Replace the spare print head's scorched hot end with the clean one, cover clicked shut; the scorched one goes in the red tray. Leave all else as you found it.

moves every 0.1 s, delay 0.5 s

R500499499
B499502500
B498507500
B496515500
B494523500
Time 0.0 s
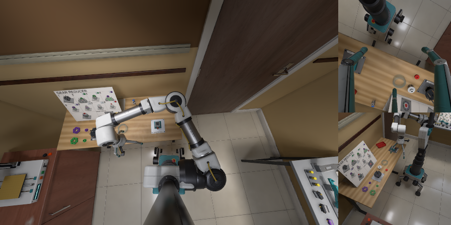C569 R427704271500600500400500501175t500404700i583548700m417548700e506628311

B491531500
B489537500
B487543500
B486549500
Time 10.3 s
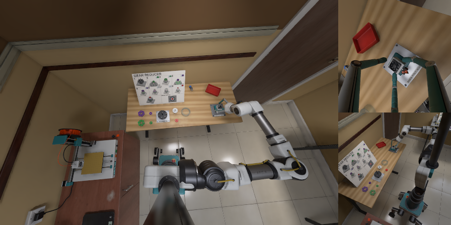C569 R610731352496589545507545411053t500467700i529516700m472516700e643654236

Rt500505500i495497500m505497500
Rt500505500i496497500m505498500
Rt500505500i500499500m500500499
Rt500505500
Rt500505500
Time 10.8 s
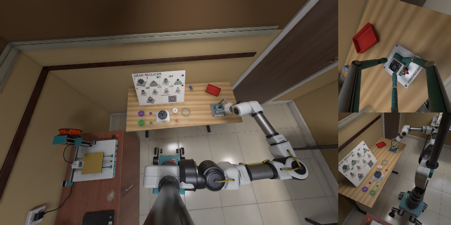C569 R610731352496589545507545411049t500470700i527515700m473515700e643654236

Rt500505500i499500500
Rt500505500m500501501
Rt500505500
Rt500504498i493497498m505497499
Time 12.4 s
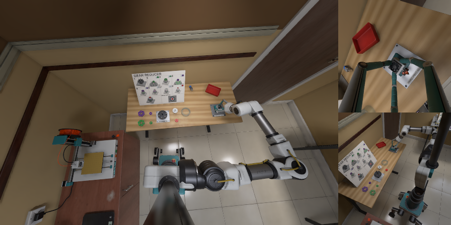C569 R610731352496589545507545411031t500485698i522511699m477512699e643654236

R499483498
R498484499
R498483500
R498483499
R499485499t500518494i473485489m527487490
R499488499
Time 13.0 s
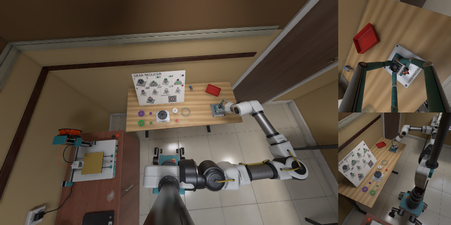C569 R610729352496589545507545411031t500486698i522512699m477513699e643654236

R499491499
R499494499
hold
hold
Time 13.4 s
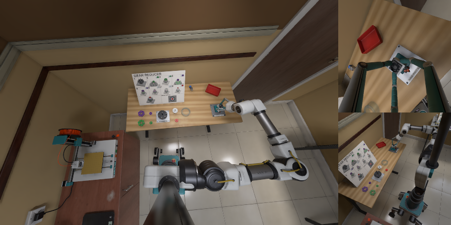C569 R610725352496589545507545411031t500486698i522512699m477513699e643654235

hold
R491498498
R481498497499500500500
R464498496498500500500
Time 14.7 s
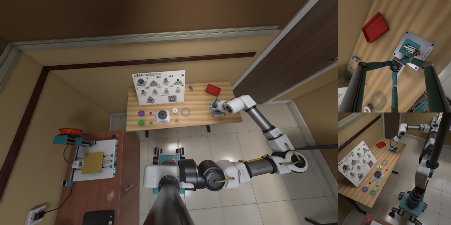C569 R591723351497591542506542409031t500486698i522512699m477513699e642650246

R497514498
R498509499t500512496i478489492m521489493
Rt500504499i492496498m507496498
Rt500499500i501500500m499500500
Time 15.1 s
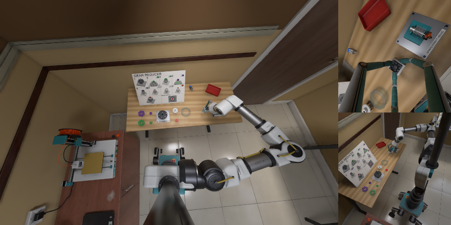C569 R580731349497592540506540408031t500486698i522512699m477513699e640647254

Rt500499500i501501500m499501500
R499499499t500498500i501501500m499501500
Rt500498500i501501500m499501500
Rt500492500i504503500m496503500
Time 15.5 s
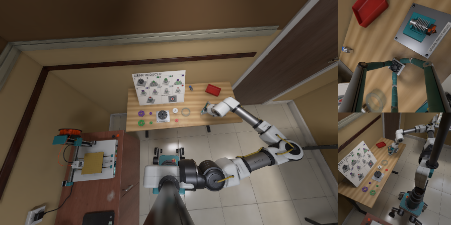C569 R579736348497592540506540408031t500486698i522512699m477513699e640648256

Rt500482501i507505500m493504500
Rt500485501i505503500
Rt500492501i502501500m498501500
Ri499499500m501499500
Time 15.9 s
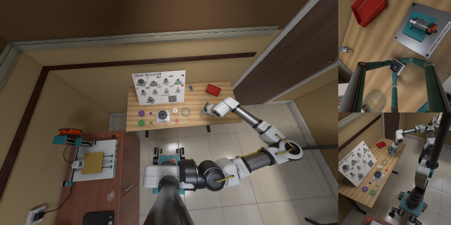C569 R579737349497592540506540408036t500484698i524513699m475514699e640648256

Rm503498500
hold
hold
hold
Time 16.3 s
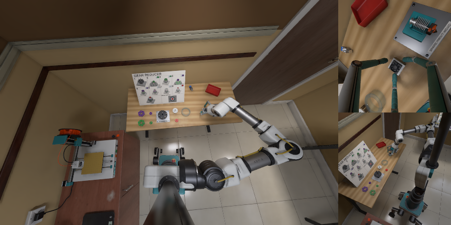C569 R579737348497592540506540408056t500468699i530517699m469518699e639648256

R499493499
R500485499
R503472499
R509464498
R525468497503500500500t500505499i493496499m506497499
R542478495506500500500t500502500i498499500m501500500
R554490493508499500500t500503500i496498500m504498500
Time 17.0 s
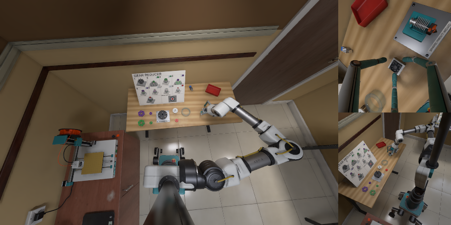C569 R579737348497592540506540408054t500467699i529517699m471516699e639648256

R558496493509499500500t500509499i489494498m511494498
R553499494508499500500t500501500i499500500m501500500
R546499495507500500500t500507499i492495499m507496499
R535499496505500500500t500497501i505503502m495502502
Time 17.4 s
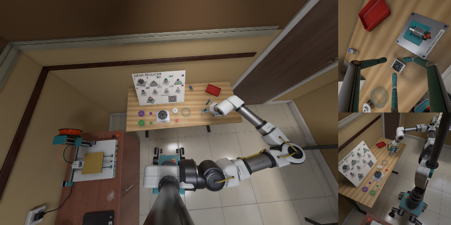C569 R582727348497591540506540409052t500468699i528516699m472516699e641648251

R525499497
R515499498502500499500e499507486
R509499498502500499500i502501500e499507491
hold
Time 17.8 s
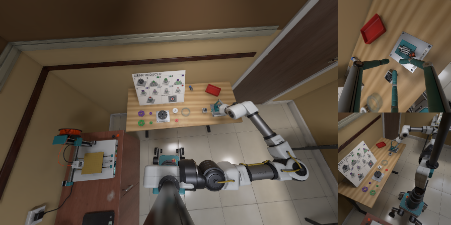C569 R599725347496588548507548413034t500475698i519511698m481511698e643655234

hold
hold
hold
R499503502
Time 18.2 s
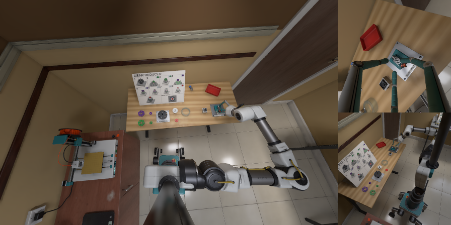C569 R609725347495585552507552415042t500472699i524514700m476513700e643657226

R499508505i499499500m501500500
R498513508t500501500i499500500
R498515509t500502500i497499500m502499500
R498515508t500503499i496498499m505498499
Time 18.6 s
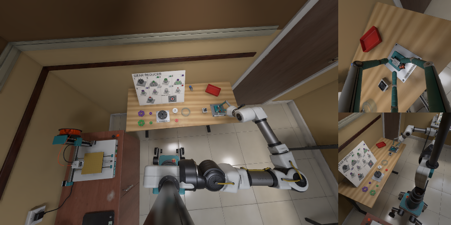C569 R610725347496585553507553415043t500472699i524514700m476513700e643659224

R498512507t500507498i490494497m510494497
R498508505t500500501i499499500m501500500
R498505503t500503500i496498499m503498499
Rt500498501i504503502m496503502
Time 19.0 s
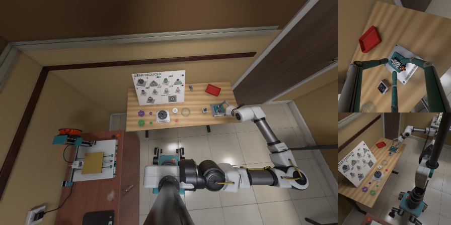C569 R610728349496585553507553415041t500473699i523513700m477513700e643658226

Ri503502501
Rm497502501
Rt500502500i498498500m502498500
Rt500504500i496497500m505497500
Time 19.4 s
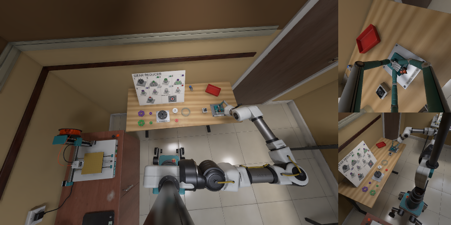C569 R610732351496585553507553415031t500476699i518510698m482510698e643657229

Rt500504500
Rt500504500i496498500m504497500
Rt500504500i496498500m501500500
Rt500504501i499500500
Rt500504501
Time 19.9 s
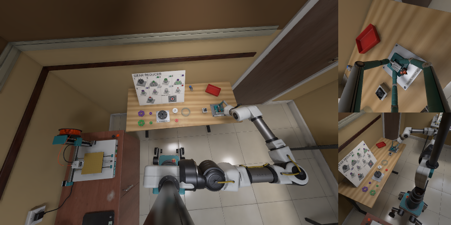C569 R610733351496585553507553415034t500476699i520512699m480512700e643657230

Rt500505500
Rt500506500
Rt500506500
R499499499t500502499i497499499m503498499
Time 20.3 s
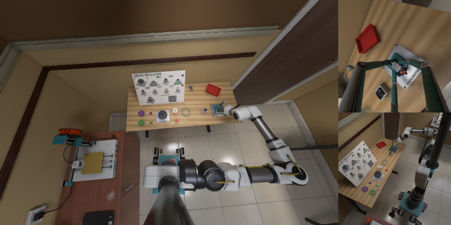C569 R610733351496585553507553415024t500482699i516509700m483509700e643657230

Rt500505497i492495497m509495497
Rt500506497i489494496m511493496
Rt500508497i489494496m512494496
Rt500508497i488494496m513494496
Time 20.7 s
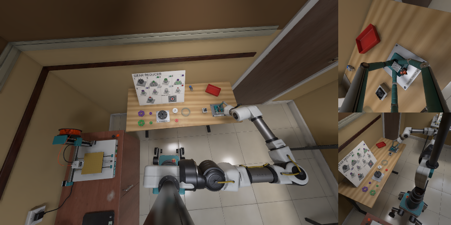C569 R610733351496585553507553416021t500489700i517509700m483510700e643657230

Rt500509497i487494496m514494495
Rt500510497i486493496m515493495
R499498499
R499496499
R499495499
R499492499
R499490499i485494495m516494495
R499488499
R499486499
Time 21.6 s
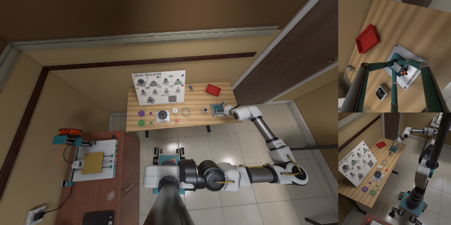C569 R610733351496585553507553416016t500491699i515508699m485508699e643657230

R498484499
R498484499
R498487499
R499491499
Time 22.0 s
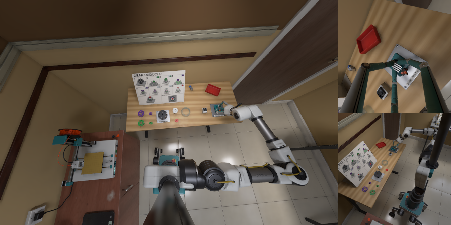C569 R610731351496585553507553415016t500491699i515508699m485508699e643657230

hold
Rt500507497i484494494m516493494
hold
hold
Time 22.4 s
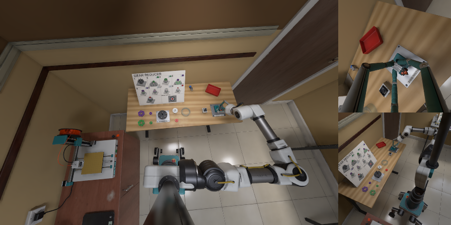C569 R610727351496585553507553415016t500492699i515508699m485509699e643656229

R498498507500502500500
R497499517500504500500
R495499534499507500500
R494500548499510500500i484495495m516494495
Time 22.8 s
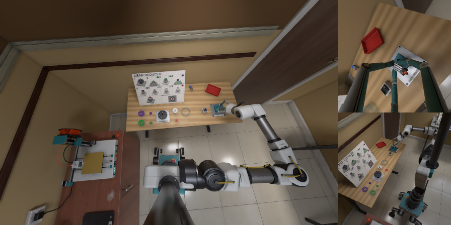C569 R610725351496585553507553415016t500492698i515508699m485509699e643656229

R492500560499513500500e489475571
R492500568499515500500e482473578
R492498571499516500500e475475581
R492498572499516500500e469478579
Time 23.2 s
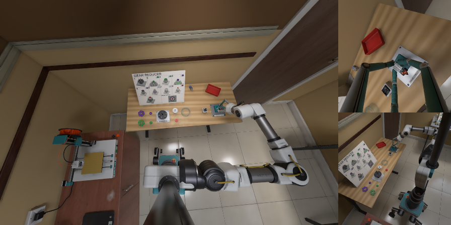C569 R610725354497585553505553415016t500492698i514508699m485509699e643656232

R492499567499515500500t500506498i484494494m517495494
R492499561499514500500
R493499549499512500500
R495499538500509500500
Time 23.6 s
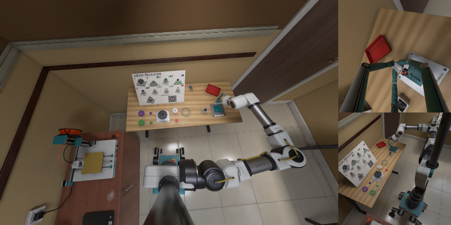C569 R609726371503586551495551414016t500492698i514509699m485509700e640648252

R496498525500506500500
R497497516t500505499i484495494
hold
R499498503501501499500
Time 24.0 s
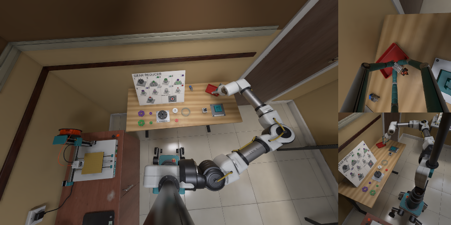C569 R608727393511587548480550415016t500492698i514509699m485509699e630642276

hold
R499498499
hold
hold
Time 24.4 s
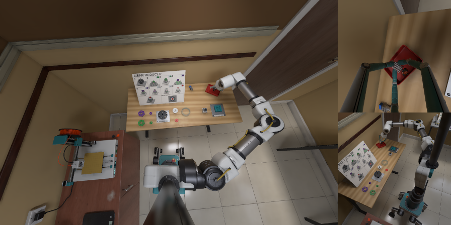C569 R607727403514587546473549417016t500492698i515509699m485509699e624642286

hold
hold
R499498498
hold
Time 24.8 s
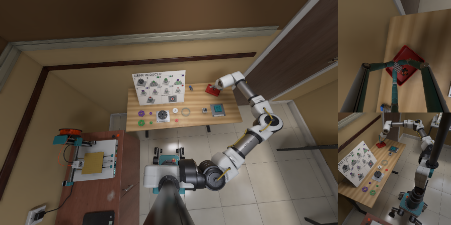C569 R607727404515587547472549418016t500492699i515509699m485509699e623642287

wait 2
R499505498
R499512497t500504499i483495494m517495494
R499518497
R499520497
R499518498
R498516498501500500500
R498511499
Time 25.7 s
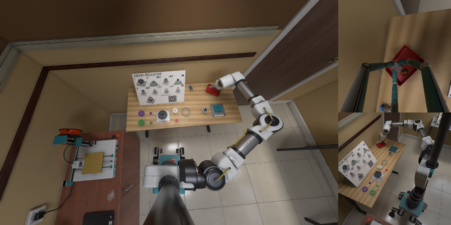C569 R607727404516587547472549418016t500492699i515509699m485509699e623642287

R499508498t500503499i487497496m513496496
Rt500501500i496499499m504499499
Rt500499500i501500500m499500500
R499499499t500499500i501501500m499501500
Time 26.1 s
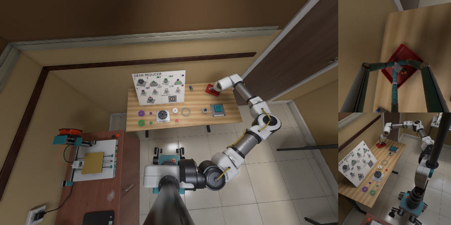C569 R607734403516587547472549418016t500492699i515509699m485509699e623645288

Rt500498500i501501500m499501500
Rt500497500i502501500m499501500
Rt500492500i505503500m496503500
Rt500488500i506504500m494503500
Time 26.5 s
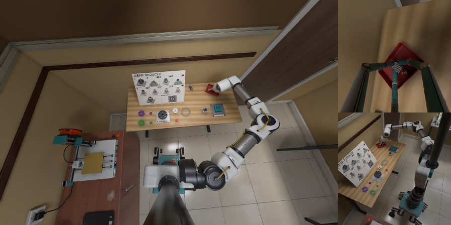C569 R607737403515587547472550418017t500492699i515509699m484509700e623646288

Ri504502500m496502500
Ri501500500m499500500
Ri498498500m502499500
hold
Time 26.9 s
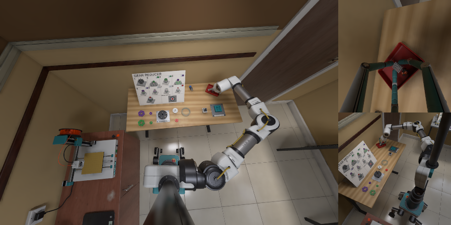C569 R607737403515587548472550418021t500489699i517510700m482510700e623646288

hold
hold
R499491499t500499501
R498482498e499492501
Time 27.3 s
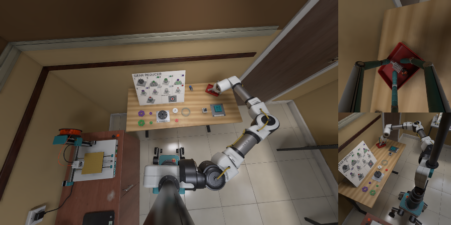C569 R607738403515587548472550418036t500477699i522513700m478513700e623646288

R494469496499504500500e498487501
R489463493498509500500e494482505
R479468489495524502500e483479516
R472478486493538504500i501501500m499500500
R464488485492550506500
R461493485491555507500t500498500i502501500
